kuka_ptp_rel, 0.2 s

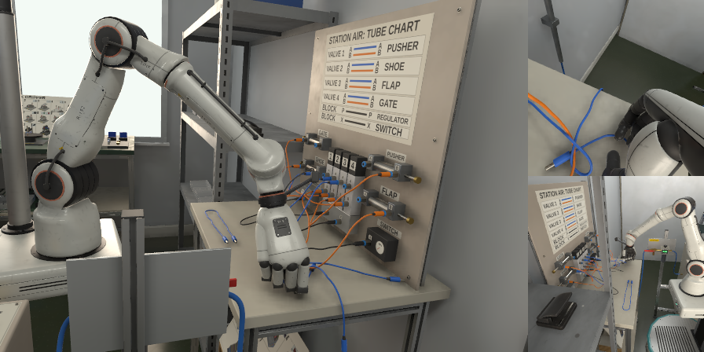R joints 35 18 111 -33 42 79, 525 -341 866, 27 27 -92, -21 -92 -33, 9, tips 25 44 155, 25 87 155, 9 62 105, -14 57 94, -30 55 84. Torso joints 463. Base. Camera 73 -988 1311, 46 85 -24, 88 -46 8

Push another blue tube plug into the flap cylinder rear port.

PTP_REL {A1 1.38, A2 0.60, A3 -0.87, A4 -1.11, A5 1.09, A6 1.62}
GRIP(10.9)
SET_index({index_x 0.0, index_y 1.1, index_z 0.2})
